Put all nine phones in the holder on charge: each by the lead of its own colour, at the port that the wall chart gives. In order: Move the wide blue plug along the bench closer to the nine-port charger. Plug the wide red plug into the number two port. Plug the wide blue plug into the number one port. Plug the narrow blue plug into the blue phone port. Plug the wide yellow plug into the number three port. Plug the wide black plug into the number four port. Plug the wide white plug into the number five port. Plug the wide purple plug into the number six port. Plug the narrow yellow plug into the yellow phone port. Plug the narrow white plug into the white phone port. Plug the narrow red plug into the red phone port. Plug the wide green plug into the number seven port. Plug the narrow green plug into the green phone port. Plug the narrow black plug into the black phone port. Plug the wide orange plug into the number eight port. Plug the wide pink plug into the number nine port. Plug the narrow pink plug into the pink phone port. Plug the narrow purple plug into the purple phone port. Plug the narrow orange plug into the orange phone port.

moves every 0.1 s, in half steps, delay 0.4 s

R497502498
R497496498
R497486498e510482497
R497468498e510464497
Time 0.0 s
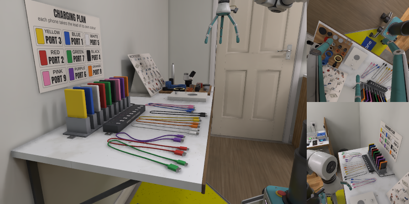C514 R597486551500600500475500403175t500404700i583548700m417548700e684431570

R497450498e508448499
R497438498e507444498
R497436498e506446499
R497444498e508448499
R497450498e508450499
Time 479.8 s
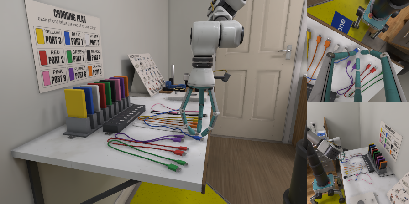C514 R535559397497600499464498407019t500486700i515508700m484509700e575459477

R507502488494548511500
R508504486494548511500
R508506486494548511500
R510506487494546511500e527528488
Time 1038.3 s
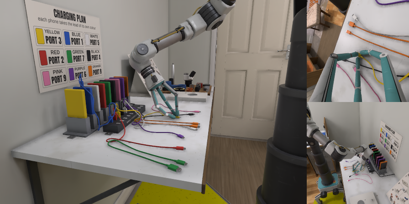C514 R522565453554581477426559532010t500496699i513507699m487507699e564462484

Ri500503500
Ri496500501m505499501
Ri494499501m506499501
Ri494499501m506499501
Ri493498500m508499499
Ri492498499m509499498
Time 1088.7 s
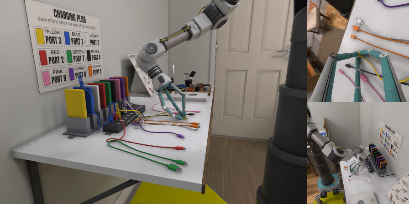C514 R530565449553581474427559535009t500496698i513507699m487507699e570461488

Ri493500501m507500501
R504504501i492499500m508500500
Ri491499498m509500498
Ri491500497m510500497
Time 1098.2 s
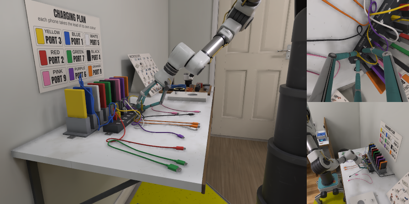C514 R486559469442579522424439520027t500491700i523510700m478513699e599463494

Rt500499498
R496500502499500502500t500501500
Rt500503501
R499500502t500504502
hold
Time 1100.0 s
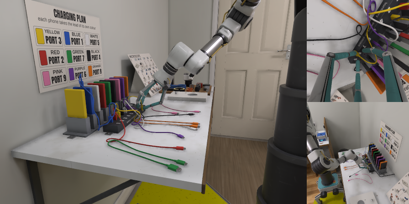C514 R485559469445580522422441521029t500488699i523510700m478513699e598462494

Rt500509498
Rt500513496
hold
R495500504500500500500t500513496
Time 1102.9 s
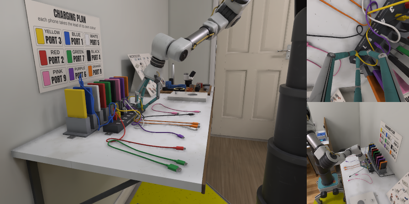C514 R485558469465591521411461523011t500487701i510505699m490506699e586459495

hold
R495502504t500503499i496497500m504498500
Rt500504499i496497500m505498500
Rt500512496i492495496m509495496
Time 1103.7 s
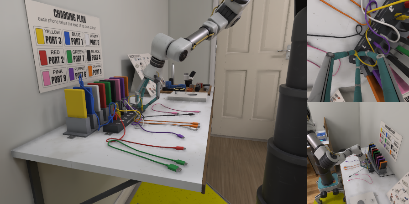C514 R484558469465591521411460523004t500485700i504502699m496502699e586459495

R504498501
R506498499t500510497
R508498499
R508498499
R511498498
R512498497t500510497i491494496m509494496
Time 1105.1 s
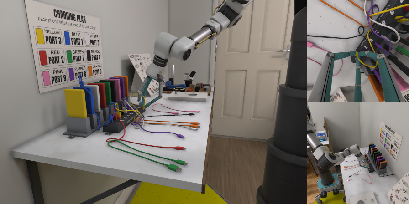C514 R487557468464591521411460523002t500488699i505503699m496503699e588458496

Rt500519493i479487489m520487489
R504490498500502500500t500519492i478487488m522486488
R506468492497508500500t500520492i477486488m523486488
R505450486497516500500t500521492i475485487m524485487
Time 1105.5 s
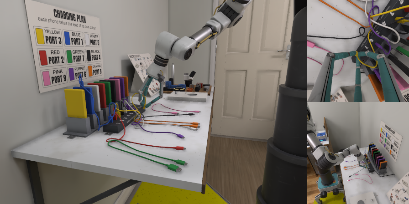C514 R488557468464591521411460523002t500488699i504503699m497503699e589458496

R505440484496520499500t500522491i474484486m525484486
R498438479496524499500t500523491i473484485m526483485
R490438470493530500500t500524490i472483484m528483484e466500492
R480440463493538500500t500525489i471482483m529482483e452508484
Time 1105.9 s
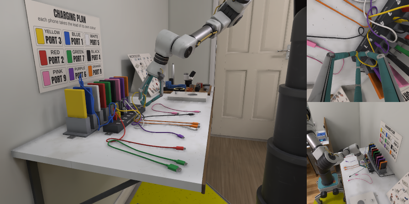C514 R488551467465591522413460528001t500489699i504503698m497503698e589457496

R474442458493542500500t500526489i469482482m530481482
R468446456493544500500t500527488i468481481m531481481
R467448458492544501500t500528488i467480480m532480480
R467450458490544500500t500529487i466479479m533479479
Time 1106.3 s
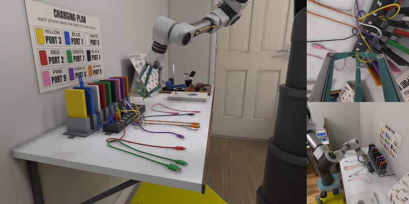C514 R486540462470592524420462546001t500489698i504503698m497503698e585457496

R467450458490544500500i465479478m534479478
R462450457491544498500t500530486i464478477m536478477
R461452456493544500500t500531485i463478476m537477476
R458456456493544500500t500532485i461477475m538477475e422508447
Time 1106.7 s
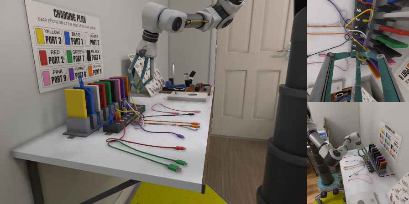C514 R482532456475593526432464564001t500489698i504503698m497503698e575461490

R454456455492544501500t500533484i460476474m539476474
R450460457492542501500t500534484i459475473m540475473
R448462456492542501500t500535483i458475472m541474472
R448464456492542501500i457474471m542474471
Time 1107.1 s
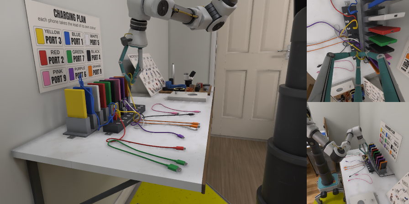C514 R474523447484595527454469583000t500490698i504503698m497504698e563464482

R448464456492542501500t500537482i456474470m543473470e422478444
R447464458490542500500t500537481i455473468m544473468e420456457
R446464459492542501500e420436467
R455470466493534500500e435442474
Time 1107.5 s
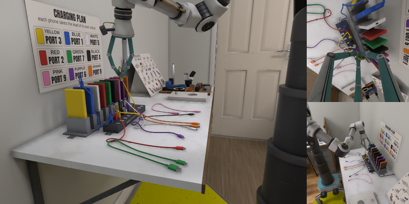C514 R466517440489596525474473593000t500490698i504503698m497504698e551464471

R476482479
R493492492497508500500
hold
hold
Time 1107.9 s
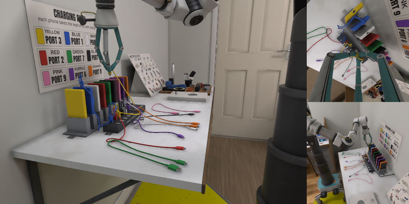C514 R456511432496597523499477597000t500490698i504503698m497504698e538456465

hold
hold
hold
R505502504
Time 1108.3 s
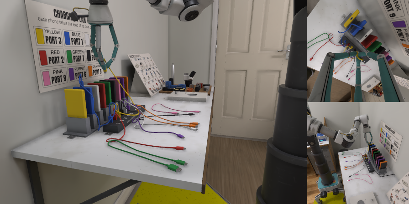C514 R456510431496597522501478598000t500490698i504503698m497504698e536454465

hold
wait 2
R488500483497506500500
R471498466497514500500
R457496450497518500500
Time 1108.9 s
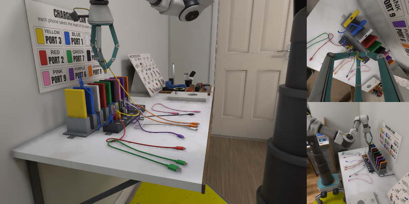C514 R456510432496597522501478598000t500490698i504503698m497504698e537454465

R454496448497520500500
R456496449496520502500
R456496452496520502500
R455500456496520502500e456472432
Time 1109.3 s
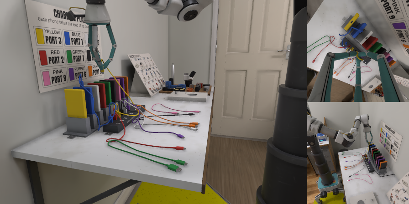C514 R450510426498598521509480598000t500490698i504504698m497504698e532454459

R453506462496518502500
R454514475496518502500
R455520486496516502500
R460528497497516500500
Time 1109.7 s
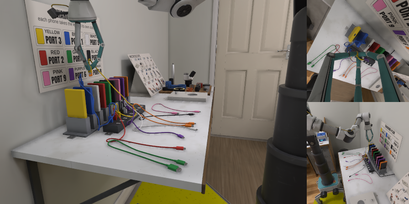C514 R442510417500598519521482596000t500490698i504504698m497504698e525451448

R468532503497512500500
R481536508
R492538511
R500528510
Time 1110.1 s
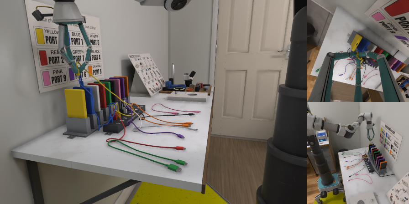C514 R435513415502599517529484594000t500490698i504504698m497504698e520447439

hold
hold
hold
hold
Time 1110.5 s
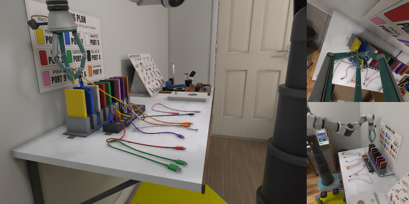C514 R432519416502599516532484593000t500490698i504504698m497504698e519447435

R505500504
hold
hold
R506498502
hold
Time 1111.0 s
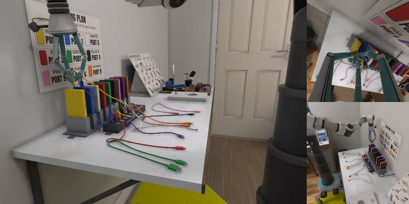C514 R432519416502599516532484594000t500490698i504504698m497504698e519447435

hold
R506500502
hold
hold
R503504500502500497500
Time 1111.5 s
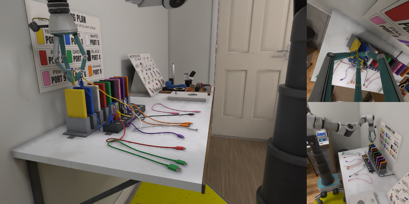C514 R432519416502599516532484594000t500490698i504504698m497504698e519448435

R501508498506500495500
R501512496509500492500
R502512494509498492500
hold
R504502501504500498500
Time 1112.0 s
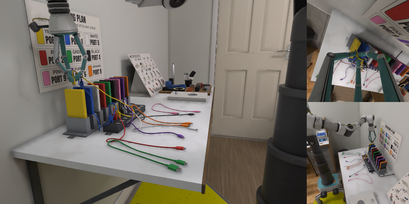C514 R432519416504598517532483593000t500490698i504504698m497504698e518447433

hold
hold
hold
hold
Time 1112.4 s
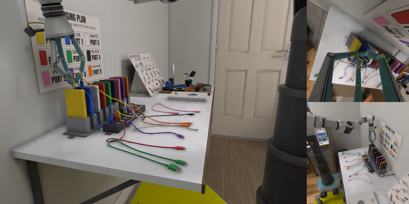C514 R431521416507597521530478593000t500490698i504504698m497504698e516444427

hold
R507500500
R508500499
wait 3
R508504503499502504500
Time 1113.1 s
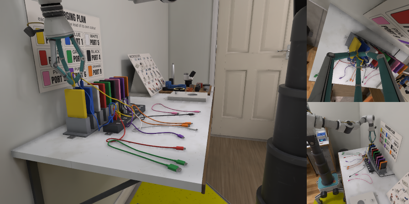C514 R431521416507597522531477592000t500490698i504504698m497504698e516444427

R509508504497502510500
R509510504
R508510503
hold
hold
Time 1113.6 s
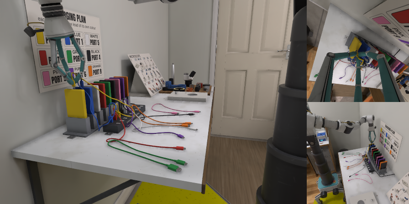C514 R432521416506597522531478592000t500490698i504504698m497504698e517446429

hold
Rm543472469
R506506502
hold
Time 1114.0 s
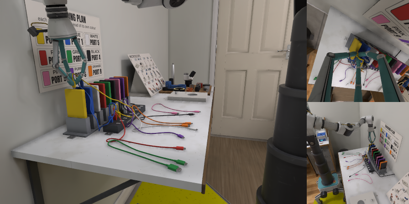C514 R432522416503598521532480592000t500491697i504504698m498504698e518448431

R505508504500496497500
R505510504498490496500
R502510504498486493500
R505512504496488495500
R506512505497498500500t500536482
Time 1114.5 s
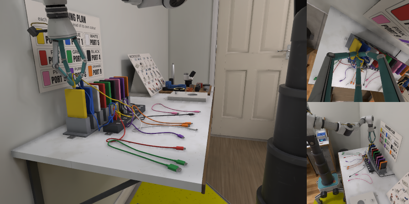C514 R432522416503598520532480593000t500491697i504504698m497504698e518448431

R510512503497510508500
R512510501502518511500
R511510498507522510500
R507512498509520504500
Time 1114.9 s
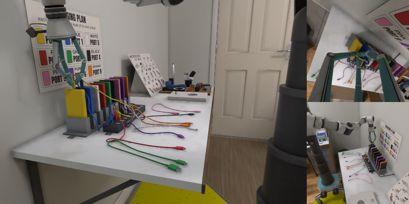C514 R431522416504598519526480595000t500491697i504504698m497504698e518447430

R504512498508516496500
R504510501503504492500
R505510504499492492500
R506508505495488496500e492490497
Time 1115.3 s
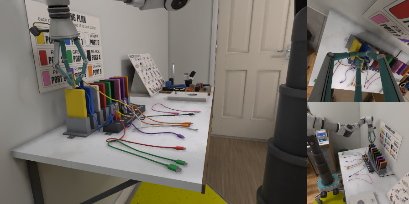C514 R432522416501598522538480590000t500491697i504504698m498504698e520450432

R508508506496488499500
hold
hold
hold
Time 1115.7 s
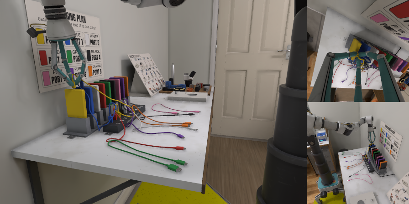C514 R432522415503598522535479591000t500491697i504504698m497504698e518447429

R505512504498496496500
R505514504498494493500
R504516505496492492500
R505518504495492494500
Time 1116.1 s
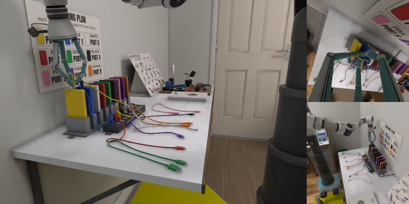C514 R432522416502598521533479592000t500491697i504504698m497504698e518448431

R508518503497498500500
R512516504498506506500
R513516502502512511500
R513516500507514510500
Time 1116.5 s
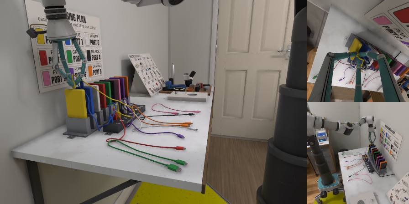C514 R431523416505598519528481594000t500492697i504504698m498505698e517446429

R510516497509512504500
R507516498508510496500
R504514501503502492500t500535483
R505514504499496492500
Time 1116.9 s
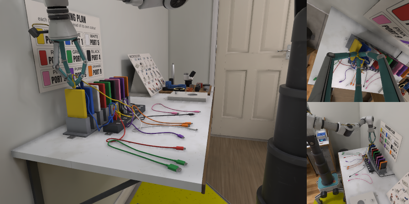C514 R432523416500598521535481592000t500492697i504505698m498505698e519449433

R506514505496492495500
R508514506494494498500
R508514506496496499500
hold
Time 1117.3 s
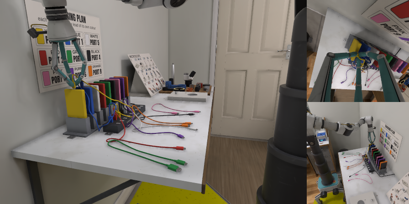C514 R432523415503597523536478591000t500492696i504505698m498505698e518448429

hold
hold
R508518503
R509520504
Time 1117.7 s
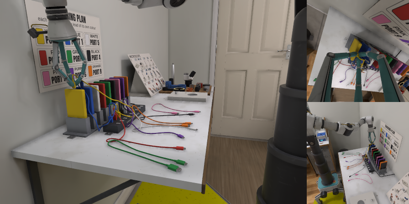C514 R432523416502598521533480592000t500492696i504505698m498505698e518448431

hold
hold
R508514503
hold
